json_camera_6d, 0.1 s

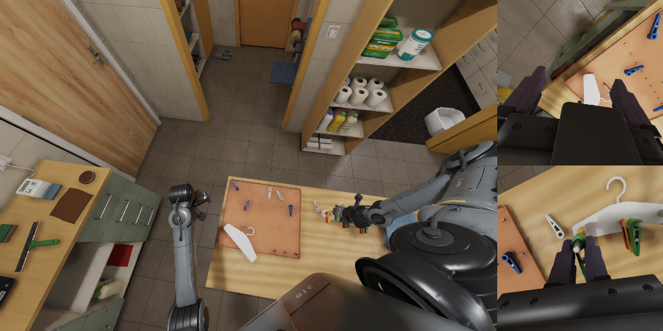R 464 239 866, 9 16 98, 94 31 -14, 18. L -232 186 766, 0 41 91, 86 -46 21, 94. Base. Camera 1041, 0 -41 -91
{"right": {"position": [0.464, 0.239, 0.866], "rotation": [0.328, -0.936, 0.124, 0.940, 0.312, -0.136], "gripper": 0.018}, "left": {"position": [-0.232, 0.186, 0.766], "rotation": [-0.509, -0.785, 0.352, 0.861, -0.464, 0.209], "gripper": 0.094}, "base": [0.000, 0.000, 0.000]}

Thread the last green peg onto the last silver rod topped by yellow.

{"right": {"position": [0.463, 0.256, 0.902], "rotation": [0.328, -0.937, 0.123, 0.940, 0.311, -0.136], "gripper": 0.009}, "left": {"position": [-0.232, 0.186, 0.766], "rotation": [-0.509, -0.786, 0.352, 0.861, -0.464, 0.208], "gripper": 0.094}, "base": [0.000, 0.000, 0.000]}
